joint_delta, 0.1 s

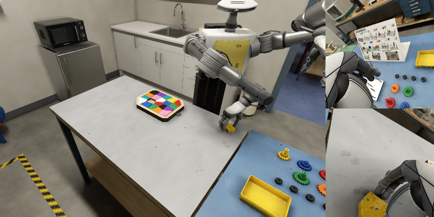R joints 96 24 -105 102 -92 95 -6, 464 -71 868, 0 -2 -100, 19 -98 2, 53, tips 13 16 134, 26 85 135, 7 85 135, -11 43 72. L joints 103 62 -68 119 81 -89 81, 616 119 1239, 0 0 -100, -100 0 0, 104, tips 9 10 133, 25 -112 135, 7 -113 135, -11 -113 131. Torso joints 705. Base. Camera 1199 -510 1543, -81 7 -58, 9 100 0

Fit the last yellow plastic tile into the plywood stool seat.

R500501500501499500501499t500501500i500500500m500500500r500500500 B500500500
